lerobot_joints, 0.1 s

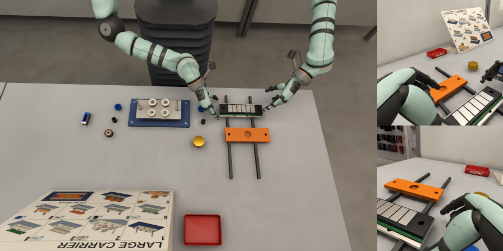R joints 39 5 -71 73 9 -48 121, 413 168 30, 1 64 -77, 100 0 1, 50, tips 13 -3 105, 12 82 105, 5 36 62. L joints 5 62 -19 89 125 -49 -8, 412 341 104, -8 -61 -79, -97 23 -9, 50, tips 13 3 104, 12 -82 105, 5 -37 62. Torso joints 397. Base. Camera 814 41 792, -39 2 -92, -1 100 3
{"right_j1.pos": 39.4, "right_j2.pos": 4.9, "right_j3.pos": -71.1, "right_j4.pos": 73.3, "right_j5.pos": 9.2, "right_j6.pos": -47.5, "right_j7.pos": 121.2, "right_grip.pos": 62, "right_thumb_x.pos": 13.0, "right_thumb_y.pos": -3.5, "right_thumb_z.pos": 104.7, "right_index_x.pos": 12.3, "right_index_y.pos": 82.3, "right_index_z.pos": 105.3, "right_middle_x.pos": 5.4, "right_middle_y.pos": 36.1, "right_middle_z.pos": 61.8, "left_j1.pos": 4.6, "left_j2.pos": 61.8, "left_j3.pos": -19.2, "left_j4.pos": 89.3, "left_j5.pos": 125.3, "left_j6.pos": -49.1, "left_j7.pos": -8.1, "left_grip.pos": 62, "left_thumb_x.pos": 12.8, "left_thumb_y.pos": 3.3, "left_thumb_z.pos": 104.2, "left_index_x.pos": 12.1, "left_index_y.pos": -81.8, "left_index_z.pos": 105.4, "left_middle_x.pos": 5.3, "left_middle_y.pos": -36.7, "left_middle_z.pos": 62.0, "t1.pos": 396.7, "forward.pos": 0.0, "left.pos": 0.0, "turn_left.pos": 0.0}

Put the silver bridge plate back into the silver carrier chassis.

{"right_j1.pos": 39.4, "right_j2.pos": 5.1, "right_j3.pos": -71.1, "right_j4.pos": 73.4, "right_j5.pos": 9.2, "right_j6.pos": -47.5, "right_j7.pos": 121.1, "right_grip.pos": 62, "right_thumb_x.pos": 13.1, "right_thumb_y.pos": -3.4, "right_thumb_z.pos": 104.7, "right_index_x.pos": 12.4, "right_index_y.pos": 81.8, "right_index_z.pos": 105.3, "right_middle_x.pos": 5.4, "right_middle_y.pos": 36.5, "right_middle_z.pos": 61.7, "left_j1.pos": 2.7, "left_j2.pos": 57.8, "left_j3.pos": -20.2, "left_j4.pos": 83.2, "left_j5.pos": 121.9, "left_j6.pos": -42.6, "left_j7.pos": -6.8, "left_grip.pos": 62, "left_thumb_x.pos": 12.8, "left_thumb_y.pos": 3.2, "left_thumb_z.pos": 104.2, "left_index_x.pos": 12.2, "left_index_y.pos": -81.9, "left_index_z.pos": 105.4, "left_middle_x.pos": 5.4, "left_middle_y.pos": -36.7, "left_middle_z.pos": 61.6, "t1.pos": 396.6, "forward.pos": 0.0, "left.pos": 0.1, "turn_left.pos": 0.0}
